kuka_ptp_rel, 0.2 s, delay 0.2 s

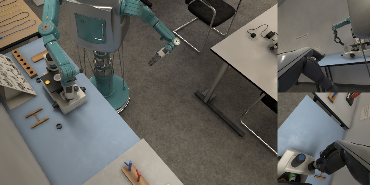R joints 80 -12 -83 39 61 -83 13, 531 8 251, -30 -47 -83, 74 43 -51, 22, tips 15 28 124, 22 64 125, 3 65 125. L joints -46 4 59 82 123 -94 -88, 45 399 150, 46 -58 -67, -83 -1 -55, 96, tips 15 12 123, 21 -106 124, 4 -106 125. Torso joints 422. Base. Camera 1173 556 1471, -54 -11 -84, -28 96 6

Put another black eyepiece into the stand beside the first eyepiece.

R: PTP_REL {A1 -0.27, A2 -0.64, A3 0.24, A4 -1.53, A5 0.41, A6 -0.39, A7 -0.53}
R: GRIP(6.7)
